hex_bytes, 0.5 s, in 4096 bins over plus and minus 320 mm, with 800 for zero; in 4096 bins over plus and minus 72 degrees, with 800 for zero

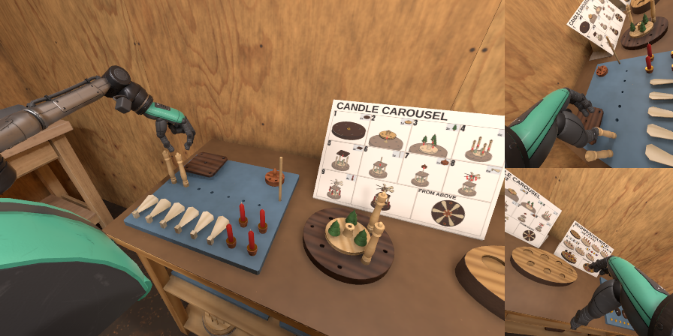R 540 177 -57, 15 97 20, 57 -25 78, 96, tips 15 -12 123, 21 106 124, 4 106 125, -13 107 122, -28 104 102. L -231 333 588, 1 100 1, -94 1 -35, 29, tips 15 -25 124, 24 -68 125, 7 -69 126, -10 -40 66, -21 -39 59. Base. Head 36 32. Camera 509, -3 58 81, 100 5 0

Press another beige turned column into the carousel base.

8008008008008008000008008008008008008008008008008008008008008008007B384081B7FE8047F7B39800800800800800800800800800800800800800800800800800800800800
